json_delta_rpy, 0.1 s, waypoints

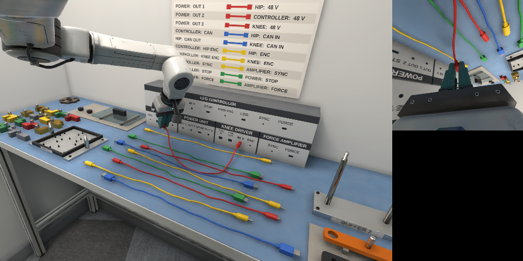R 817 227 81, 26 43 -86, -85 52 0, 11. Base. Camera 218 -197 407, 81 39 -44, 46 -89 4

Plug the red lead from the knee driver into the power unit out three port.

{"arm": {"position": {"x": 7.0, "y": -38.2, "z": 5.4}, "rotation": {"roll": -0.2, "pitch": 0.3, "yaw": -13.2}, "grip": 0.00}, "base": {"forward": 0.1, "left": 0.0, "turn_left": 0.0}}
